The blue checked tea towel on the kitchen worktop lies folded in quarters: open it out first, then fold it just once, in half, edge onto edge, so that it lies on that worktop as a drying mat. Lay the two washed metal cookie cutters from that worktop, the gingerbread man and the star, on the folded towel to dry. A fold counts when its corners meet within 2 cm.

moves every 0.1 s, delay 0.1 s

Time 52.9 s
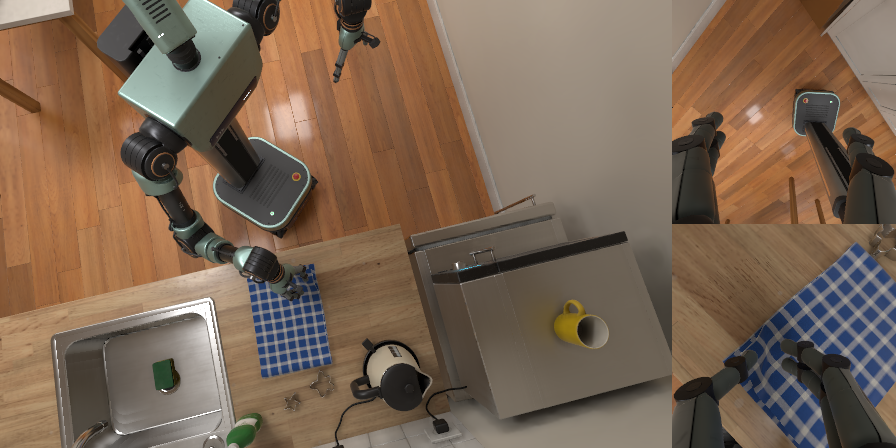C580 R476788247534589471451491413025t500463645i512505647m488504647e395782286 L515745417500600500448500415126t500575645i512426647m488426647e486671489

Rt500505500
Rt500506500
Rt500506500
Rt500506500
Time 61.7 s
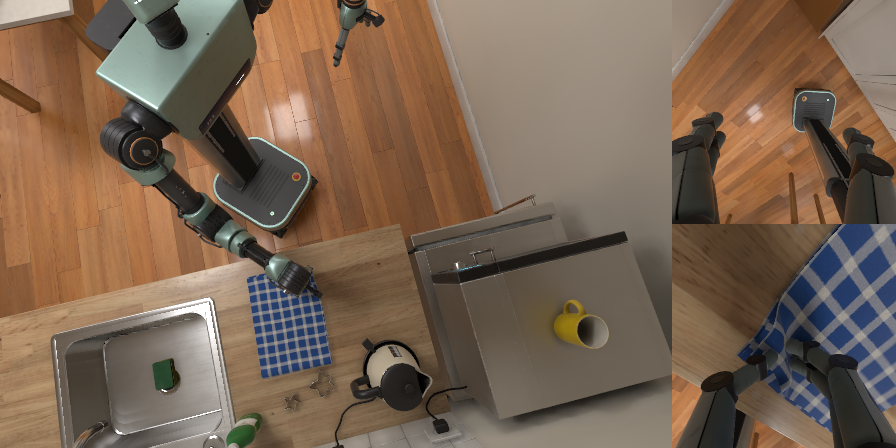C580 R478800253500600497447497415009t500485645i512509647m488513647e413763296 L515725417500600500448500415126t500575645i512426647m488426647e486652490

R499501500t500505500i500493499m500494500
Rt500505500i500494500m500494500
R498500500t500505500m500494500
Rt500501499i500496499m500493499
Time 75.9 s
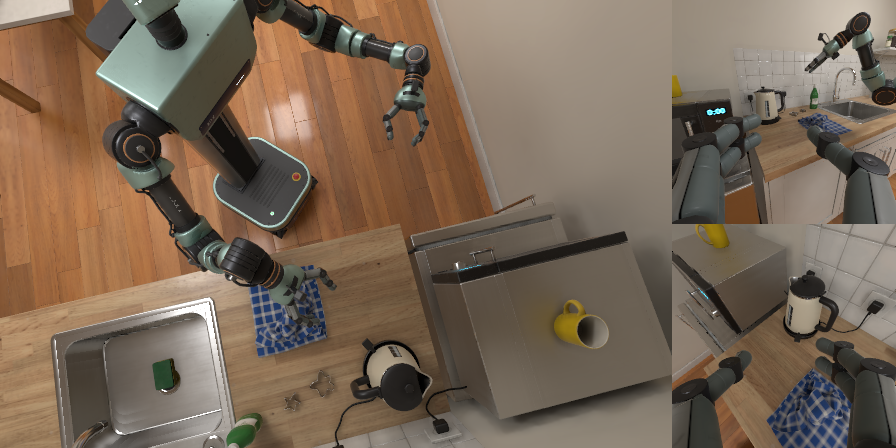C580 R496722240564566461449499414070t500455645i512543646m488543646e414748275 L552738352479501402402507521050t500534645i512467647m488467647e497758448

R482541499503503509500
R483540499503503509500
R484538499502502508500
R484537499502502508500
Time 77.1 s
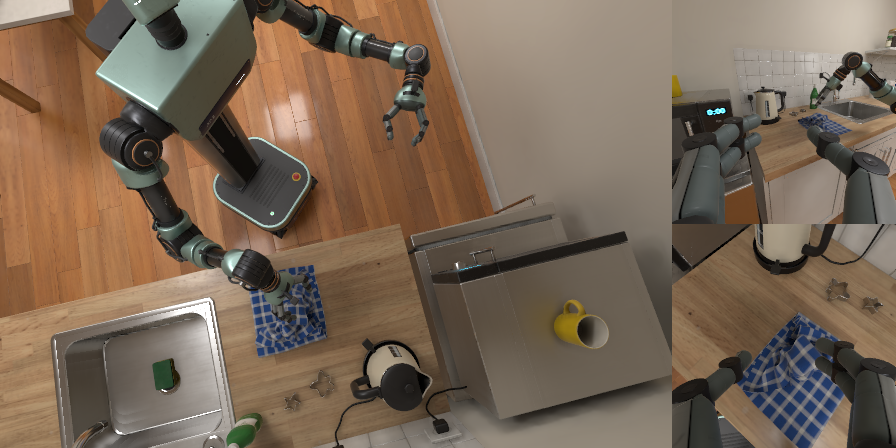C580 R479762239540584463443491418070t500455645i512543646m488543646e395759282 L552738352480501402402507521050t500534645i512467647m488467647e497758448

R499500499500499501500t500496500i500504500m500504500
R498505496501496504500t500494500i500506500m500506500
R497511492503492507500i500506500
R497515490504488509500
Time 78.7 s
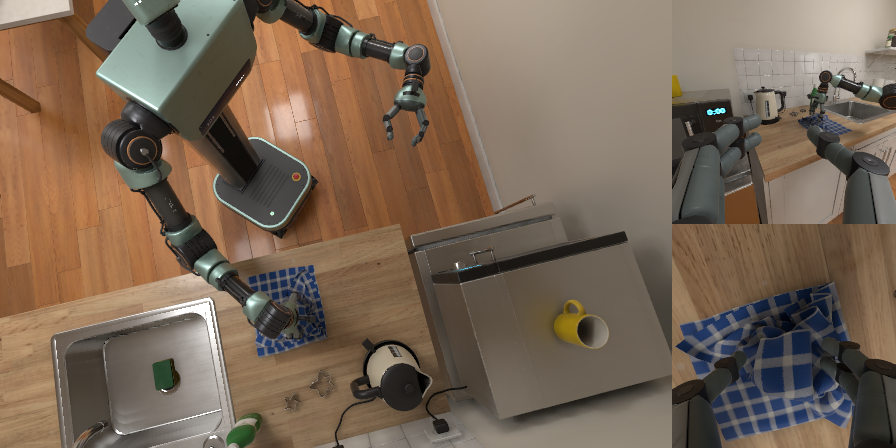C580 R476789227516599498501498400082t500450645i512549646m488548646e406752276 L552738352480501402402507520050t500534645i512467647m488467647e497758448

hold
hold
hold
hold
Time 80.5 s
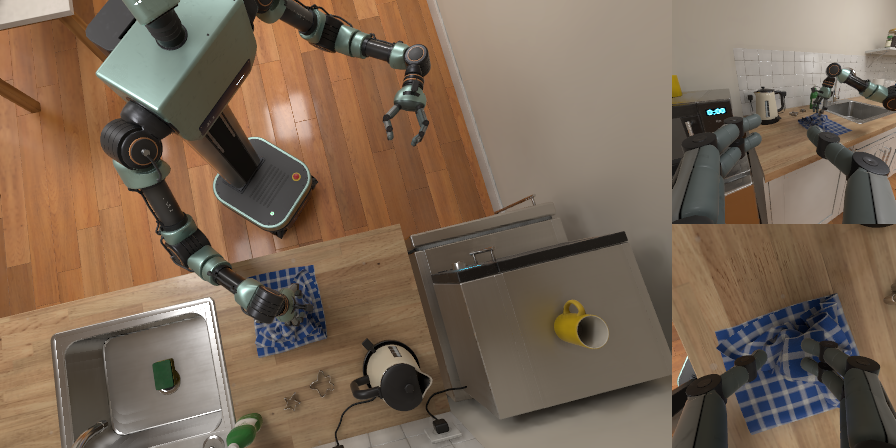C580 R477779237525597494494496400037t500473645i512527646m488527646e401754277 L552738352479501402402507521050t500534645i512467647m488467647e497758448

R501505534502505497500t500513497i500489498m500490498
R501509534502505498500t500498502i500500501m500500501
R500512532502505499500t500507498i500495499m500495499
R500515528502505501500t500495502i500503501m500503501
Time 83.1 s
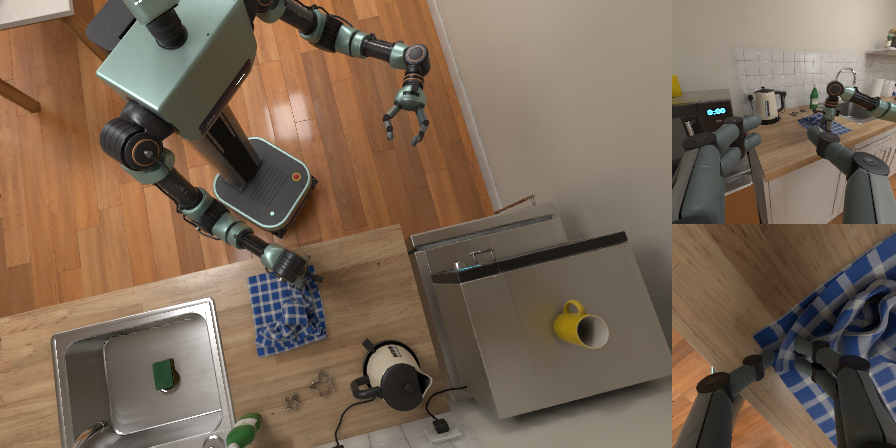C580 R478800260506600496466498406020t500482645i512518646m488518646e410767302 L552738352480501402402507521050t500534645i512467647m488467647e497758448

R498500497t500505500i500496500m500496500
R497499497t500505500i500496500m500496500
R497499496t500505500i500495500m500496500
R497499496t500505500m500496500
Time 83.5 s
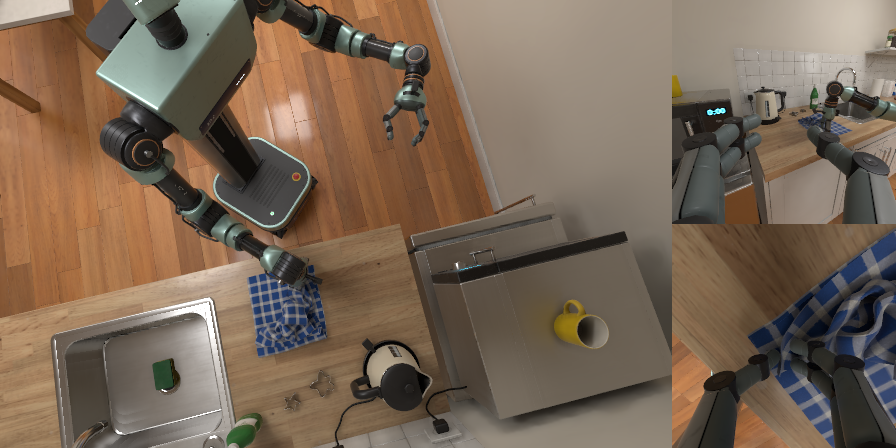C580 R478800259506600496466499406009t500488645i512514646m488514646e409766301 L552738352480501402402507521050t500534645i512467647m488467647e497758448

R498499497t500505500i500495500m500496500
Rt500505500i500495500m500496500
Rt500505500i500495500m500496500
R499500500t500505500i500495500m500495500
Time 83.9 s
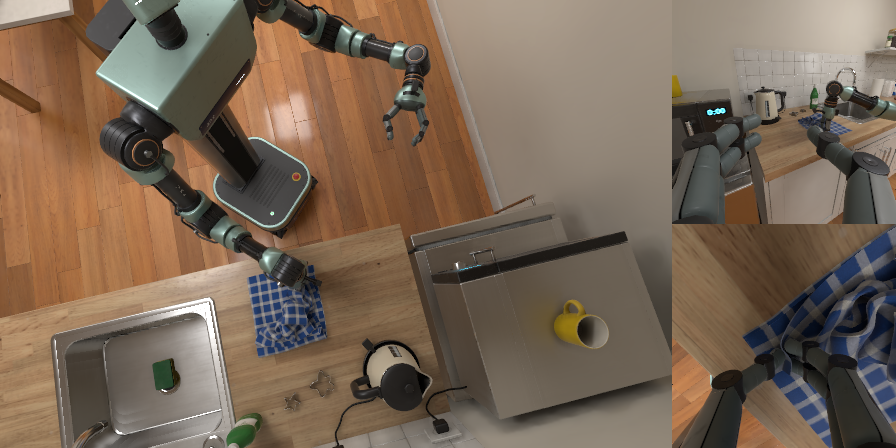C580 R477800258506600496466499406000t500494645i512508647m488509646e409766300 L552738352480501402402507521050t500534645i512467647m488467647e497758448

Rt500505500i500495500m500495500
Ri500494500m500494500
Rt500502499i500493499m500493499
Rt500504498i500495498m500494498
Rt500519491i500486493m500486494
R499499501t500531481i500477487m500478487
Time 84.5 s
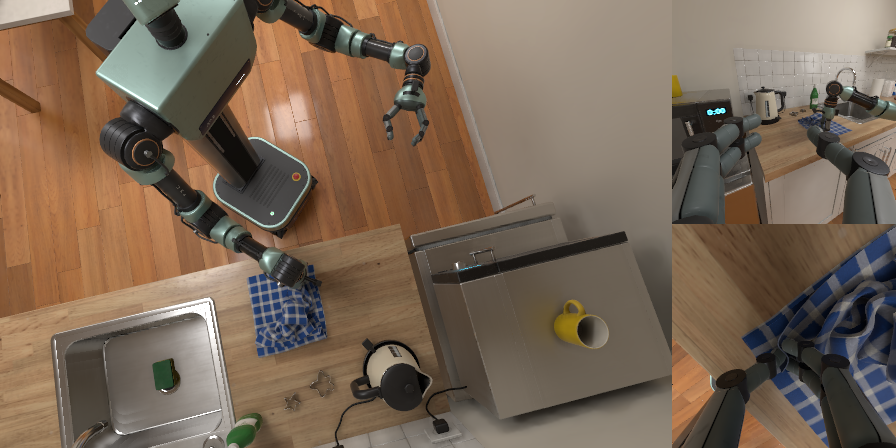C580 R477800258506600496466498406000t500493647i512506648m488507648e409766300 L552738352480501402402507521050t500534645i512467647m488467647e497758448

R499494500500500496500t500537473i500471482m500471482
R499488499499500492500
R498480497498500490500
R497474496499499491500
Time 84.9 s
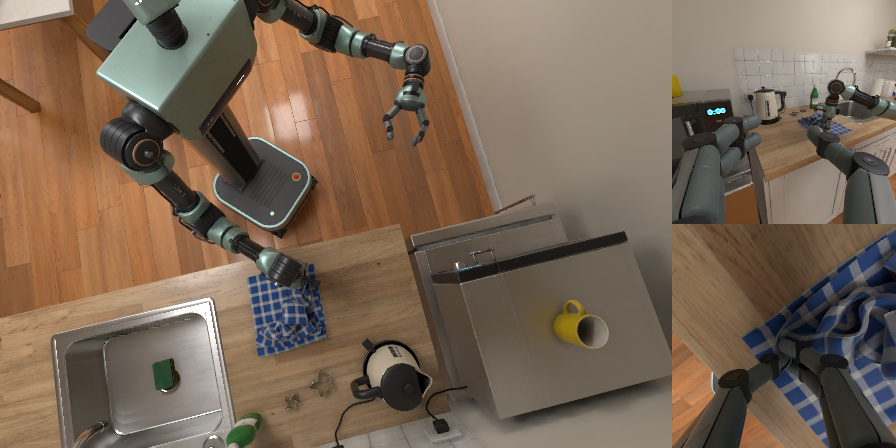C580 R477798258512599496466500406000t500497646i512502646m488505647e406766299 L552738352479501402402507521050t500534645i512467647m488467647e497758448

R496470493499499491500t500533475
R496469491498500492500
R496468488498500492500
R496467487498500493500
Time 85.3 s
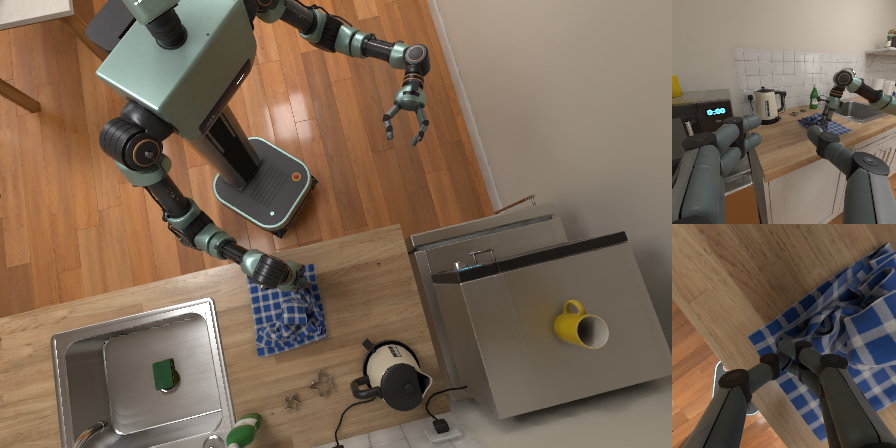C580 R477786255524597493467502406000t500498645i512502646m488505647e399764292 L552738352479501402402507521050t500534645i512467647m488467647e497758448

R496468487498499493500
R496468488498499494500
R497468489499500495500
R498467490499500495500
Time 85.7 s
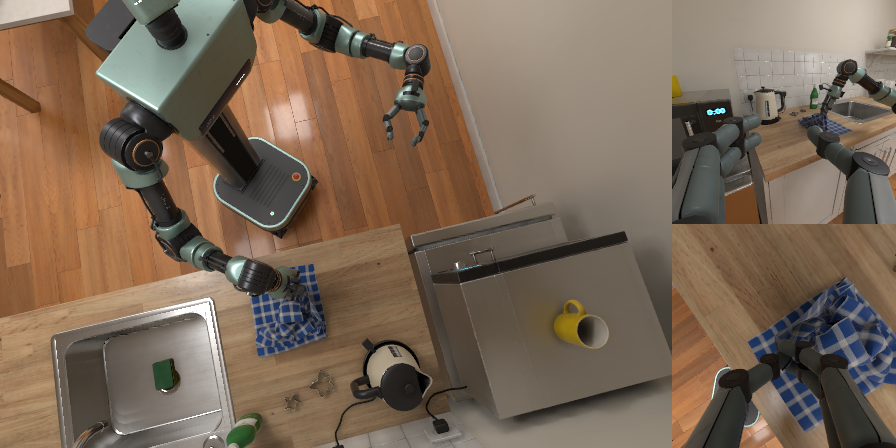C580 R476773249533594491468502405000t500498645i512502646m488504647e393758281 L552738352479501402402507521050t500534645i512467647m488467647e497758448

R498466491499500495500
R499467491499500495500m500474484
R498467490499500496500
R498467491499500496500
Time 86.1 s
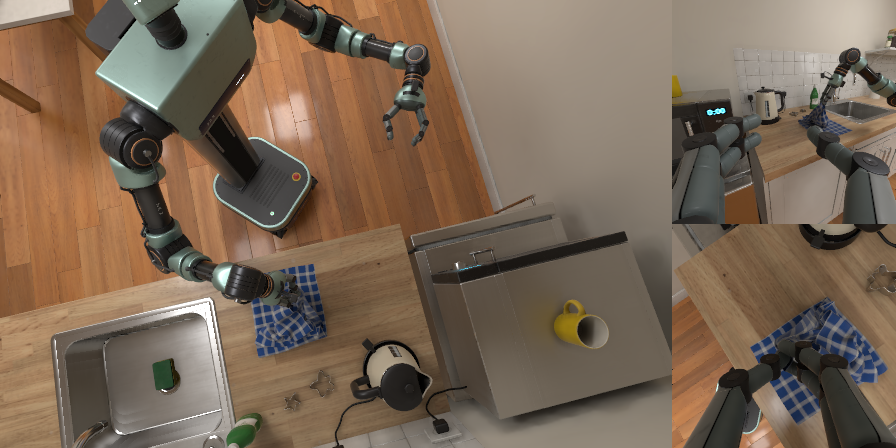C580 R476760245540591489468503405000t500499645i512502646m488504647e390751272 L552738353480501402402507521050t500534645i512467647m488467647e497758448

R499467492499500495500
R499466493499500495500
R499466493498500496500
R499466492498500496500
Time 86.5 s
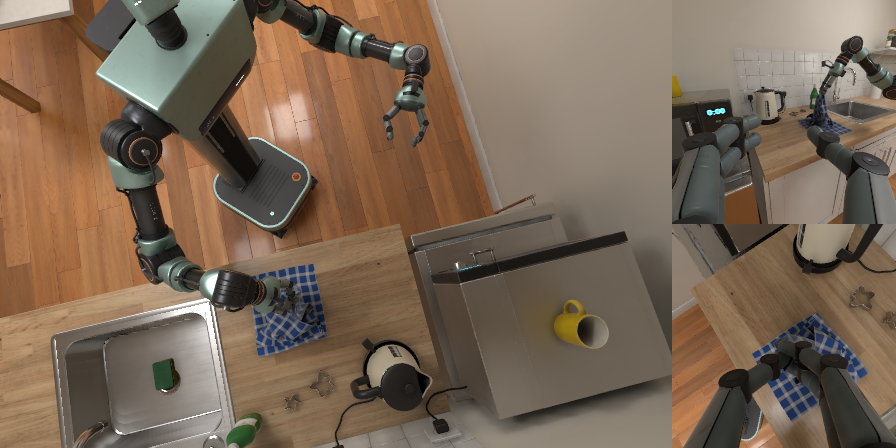C580 R476746241545588488468504405000t500499645i512502646m488504647e388743265 L552738352479501402402507521050t500534645i512467647m488467647e497758448

R499467492499500496500
R498467492499500495500
R498470493499500496500
R498473494499500496500
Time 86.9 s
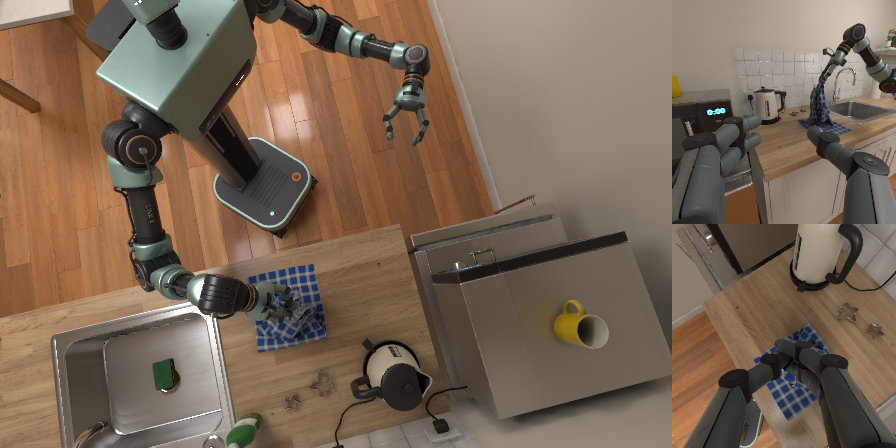C580 R476733238550585487469503405000t500499645i512502646m488504647e389736260 L552738352480501402402507521050t500534645i512467647m488467647e497758448

R499484497
hold
hold
hold
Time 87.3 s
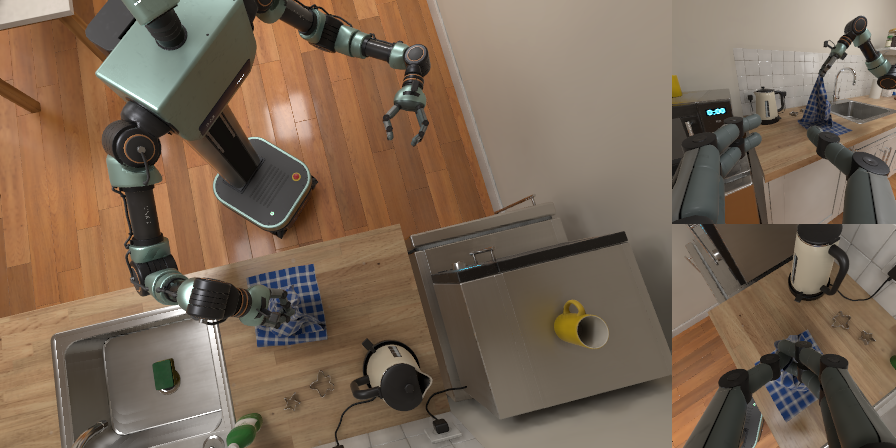C580 R476725236553584486469504405000t500499645i512502646m488504647e389732258 L552738352480501402402507521050t500534645i512467647m488467647e497758448

hold
hold
hold
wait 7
R501488500499499498500
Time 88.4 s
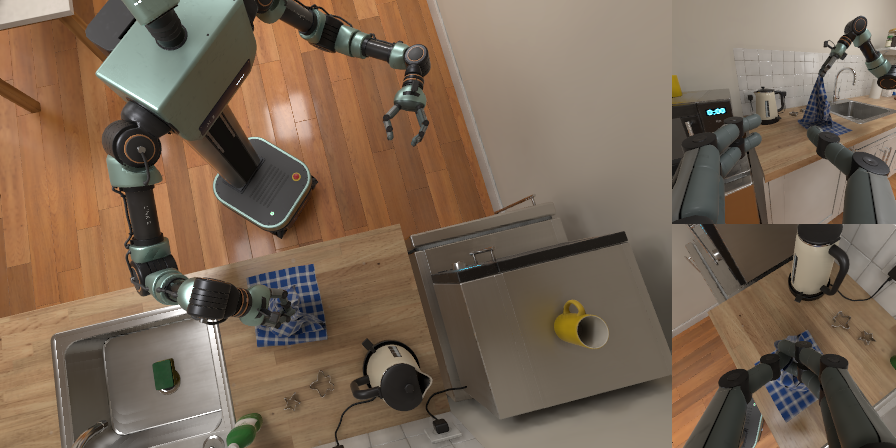C580 R476726236553584486469504405000t500499645i512502646m488504647e389732258 L552738352480501402402507521050t500534645i512467647m488467647e497758448

R503477499499499495500
R503469499498499494500
R503466500498499493500
R503464500498498493500
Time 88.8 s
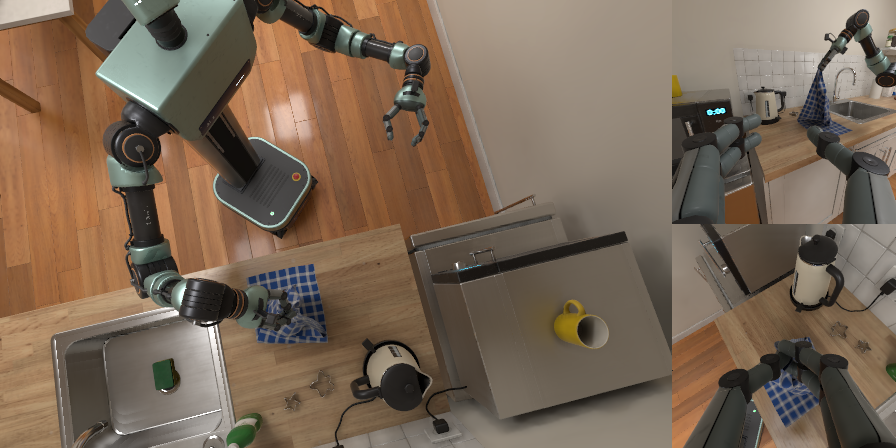C580 R477716235558580485471504404000t500499645i512502646m488504647e391729257 L552738352480501402402507521050t500534645i512467647m488467647e497758448

R503465501498498493500
R504464501498499492500
R505464502498499492500
R505465503498498492500
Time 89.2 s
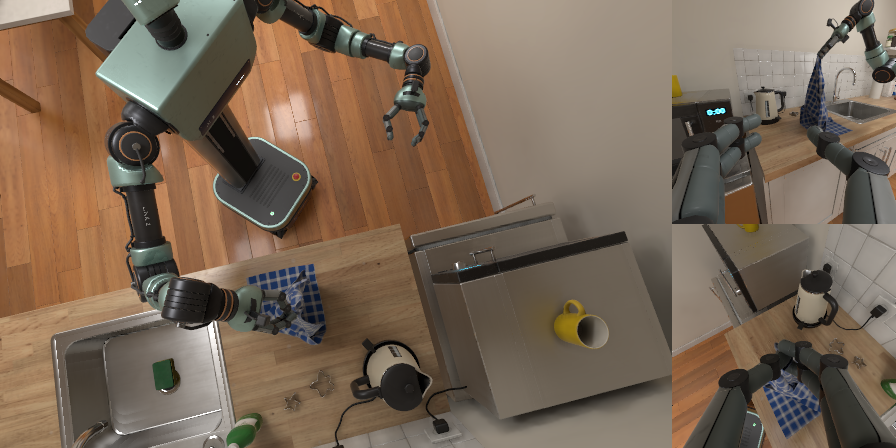C580 R479701235567573485473504404000t500499645i512502646m488504647e395724254 L552738352480501402402507521050t500534645i512467647m488467647e497758448

R506465503498498492500
R506465503498498491500
R507465504498498491500
R507466505499498492500
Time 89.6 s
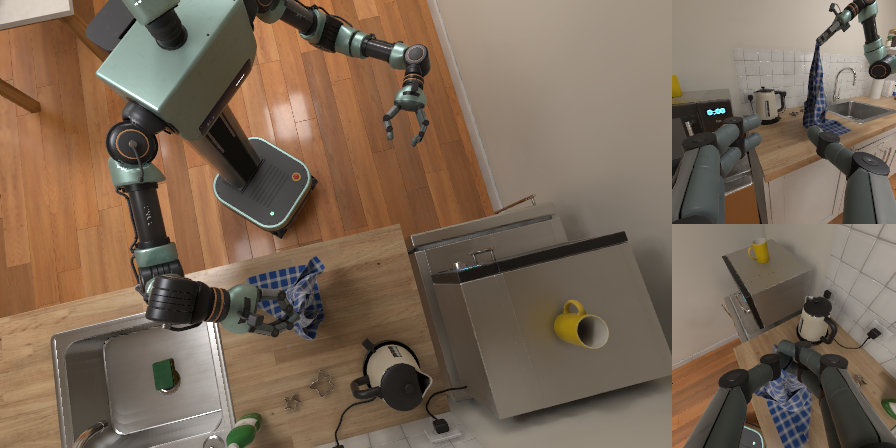C580 R482687236575564485477505403000t500499645i512502646m488504647e401719253 L552738352480501402402507521050t500534645i512467647m488467647e497758448

R508466506499498492500
R509467506498498492500
R509466506498498492500
R509466507499498492500
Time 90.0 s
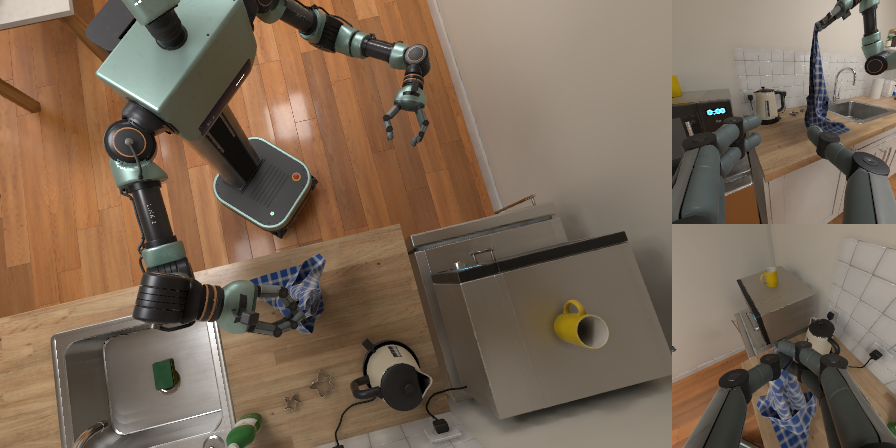C580 R487673238582555487480505402000t500499645i512502646m488504647e409715253 L552738352480501402402507521050t500534645i512467647m488467647e497758448

R510466508499498492500
R510467508499498493500
R511467509499498493500
R512467510499498494500
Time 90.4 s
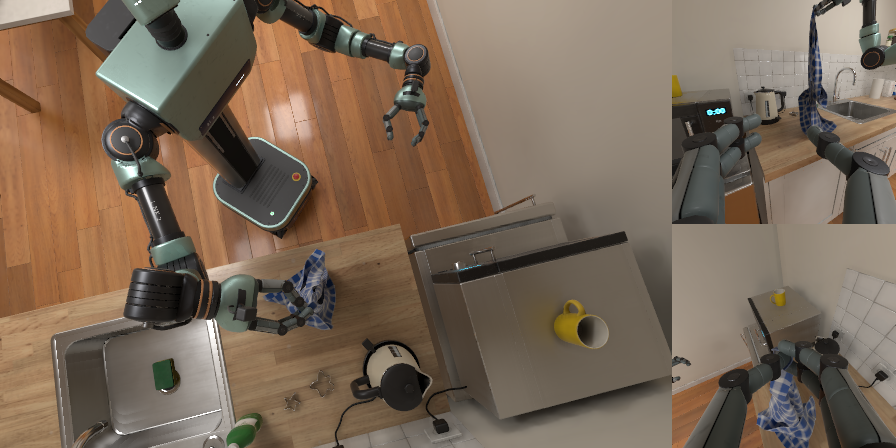C580 R491659240588547489484506401000t500499645i512502646m488504647e418708255 L552738352480501402402507521050t500534645i512467647m488467647e497758448

R512468510499498495500
R512467510499498495500
R512468511500498496500
R512469511500499497500
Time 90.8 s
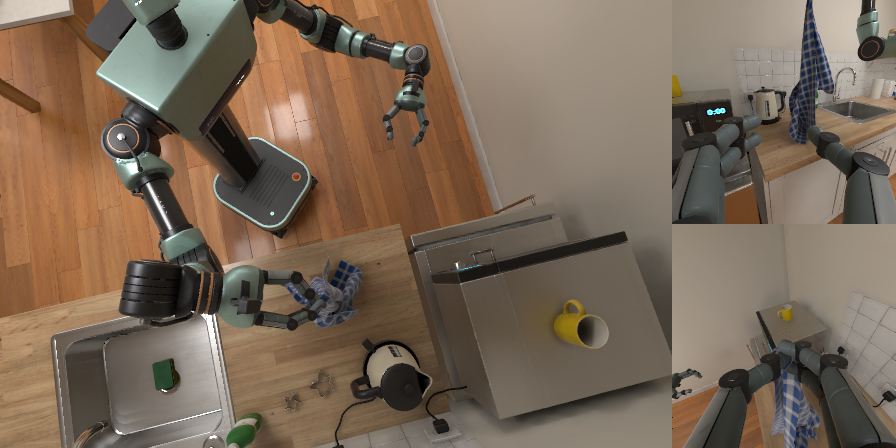C580 R497646244591541491488506401000t500499645i512502646m488504647e428700258 L552738352480501402402507520050t500534645i512467647m488467647e497758448

R513469512500499498500
R513469512500499500500
R514468513
R514469513499500502500
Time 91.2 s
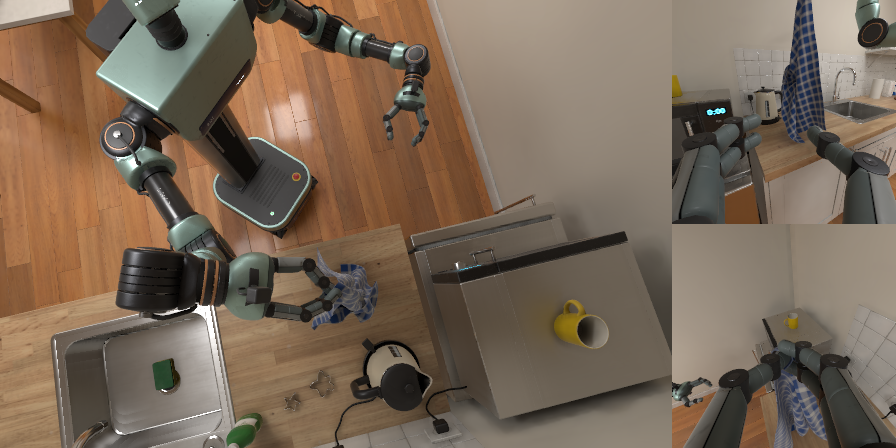C580 R503633249591540493490507401000t500499645i512502646m488504647e438689264 L552738352480501402402507520050t500534645i512467647m488467647e497758448

R514469513499500503500
R514469513500501504500
R514469514500502504500
R515469514499502505500
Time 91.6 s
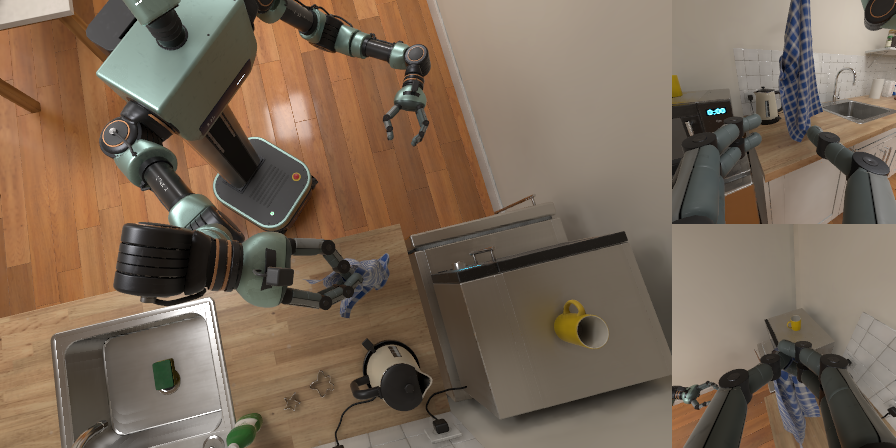C580 R510621254589545493489507401000t500499645i512502646m488504647e444673273 L552738352480501402402507520050t500534645i512467647m488467647e497758448

R514469514498503505500
R514470514498504504500
R513472513498504503500
R510476511498504503500
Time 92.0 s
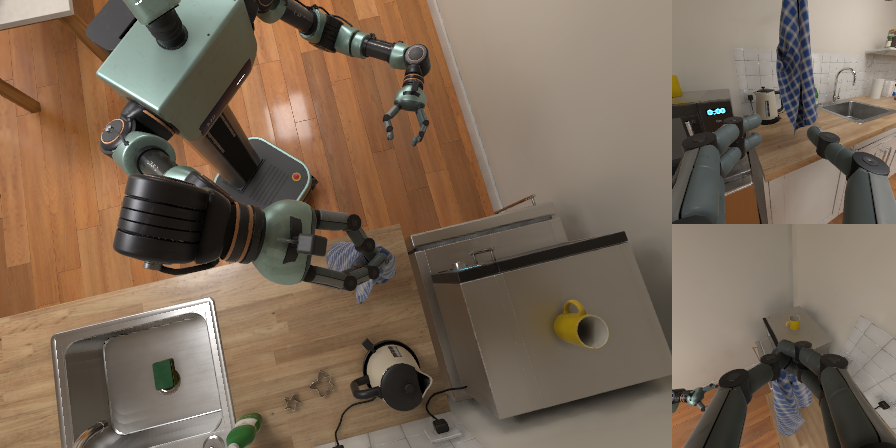C580 R517609259585551489485504401000t500499645i512502646m488504647e444654285 L552738352480501402402507521050t500534645i512467647m488467647e497758448

R507482508498504502500
R503490504498503501500
hold
hold
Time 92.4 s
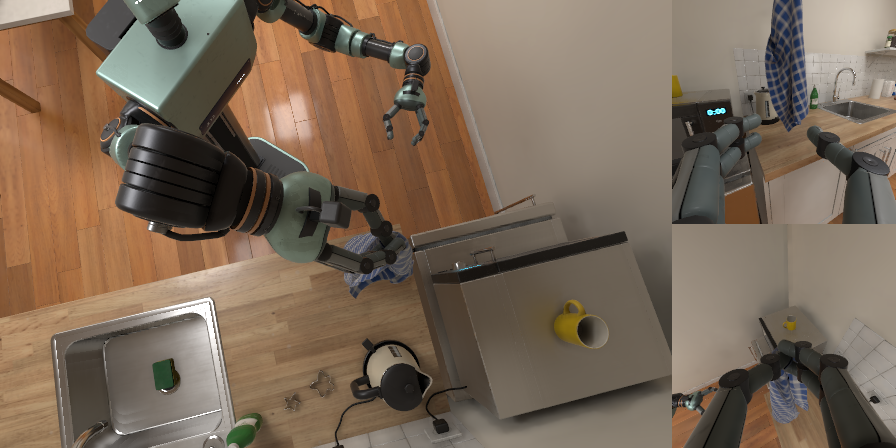C580 R520603262583554484480500402000t500499645i512502646m488504647e440641294 L552738353480501402402507521050t500534645i512467647m488467647e497758448

hold
hold
hold
R496498502
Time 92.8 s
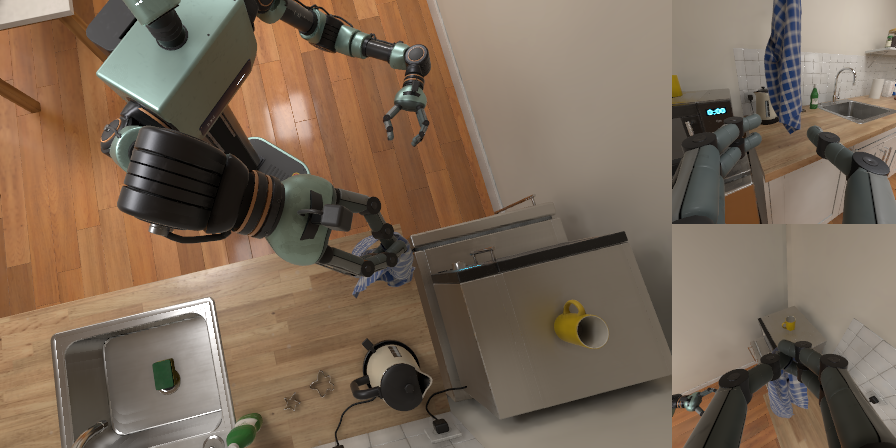C580 R520603262583554484480500402000t500499645i512502646m488504647e440641294 L552738352479501402402507521050t500534645i512467647m488467647e497758448

R495499502
R496499501
hold
hold
